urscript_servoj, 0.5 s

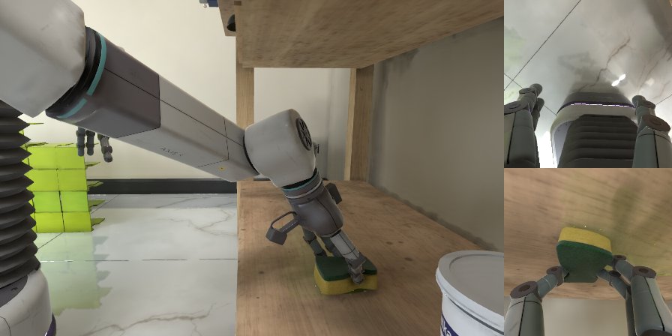R joints 11 34 -9 93 6 -44 -42, 569 -506 34, 46 -20 -87, 42 91 1, 40, tips 0 -35 146, 12 25 147, -12 19 147. L joints 72 40 -82 119 -134 87 -12, 407 78 178, 0 0 -100, 0 -100 0, 126, tips 0 75 145, 12 -74 147, -12 -74 147. Torso joints 5. Camera 139 -709 278, 72 67 -18, 69 -73 0
servoj([0.1873, 0.5898, -0.1584, 1.6208, 0.1130, -0.7705, -0.7296]) # right
rq_move(174) # right
set_thumb([0.000, -0.035, 0.146]) # right
set_index([0.012, 0.025, 0.147]) # right
set_middle([-0.012, 0.019, 0.147]) # right
servoj([1.2625, 0.6898, -1.4262, 2.0772, -2.3341, 1.5200, -0.2122]) # left
rq_move(0) # left
set_thumb([0.000, 0.075, 0.145]) # left
set_index([0.012, -0.074, 0.147]) # left
set_middle([-0.012, -0.074, 0.147]) # left
set_torso([0.005])

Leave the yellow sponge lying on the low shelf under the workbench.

servoj([0.1948, 0.5099, -0.0705, 1.5599, 0.0255, -0.8335, -0.5803]) # right
rq_move(202) # right
set_thumb([0.000, -0.030, 0.145]) # right
set_index([0.012, 0.019, 0.146]) # right
set_middle([-0.012, 0.017, 0.147]) # right
servoj([1.2625, 0.6895, -1.4259, 2.0762, -2.3336, 1.5199, -0.2127]) # left
